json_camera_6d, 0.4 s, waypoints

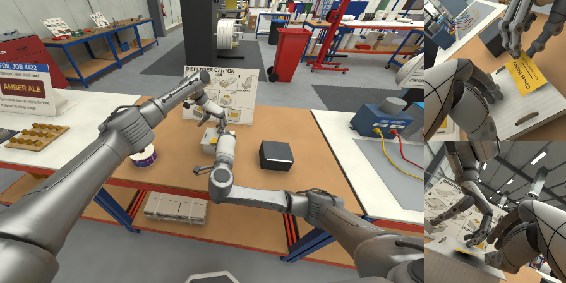R 46 -6 676, 6 -12 99, 22 -97 -13, 14, tips 16 34 134, 25 64 135, 7 63 135, -11 44 71. L 14 -60 766, 1 72 69, -98 -13 15, 84, tips 6 31 123, 26 -68 135, 7 -72 135, -10 -56 129. Base. Camera 1427, 0 -72 -69
{"right": {"position": [0.046, -0.006, 0.676], "rotation": [-0.973, -0.228, 0.028, 0.223, -0.966, -0.128], "gripper": 0.014, "thumb": [0.016, 0.034, 0.134], "index": [0.025, 0.064, 0.135], "middle": [0.007, 0.063, 0.135], "ring": [-0.011, 0.044, 0.071]}, "left": {"position": [0.014, -0.060, 0.766], "rotation": [-0.200, 0.678, -0.707, -0.980, -0.133, 0.150], "gripper": 0.084, "thumb": [0.006, 0.031, 0.123], "index": [0.026, -0.068, 0.135], "middle": [0.007, -0.072, 0.135], "ring": [-0.010, -0.056, 0.129]}, "base": [0.000, 0.000, 0.000]}

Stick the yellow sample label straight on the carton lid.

{"right": {"position": [0.045, -0.001, 0.643], "rotation": [-0.973, -0.228, 0.030, 0.222, -0.966, -0.128], "gripper": 0.013, "thumb": [0.016, 0.034, 0.134], "index": [0.025, 0.064, 0.135], "middle": [0.007, 0.063, 0.135], "ring": [-0.011, 0.044, 0.071]}, "left": {"position": [0.012, -0.059, 0.767], "rotation": [-0.200, 0.678, -0.707, -0.980, -0.135, 0.147], "gripper": 0.087, "thumb": [0.006, 0.032, 0.123], "index": [0.024, -0.074, 0.134], "middle": [0.007, -0.072, 0.135], "ring": [-0.010, -0.056, 0.129]}, "base": [0.000, 0.000, 0.000]}
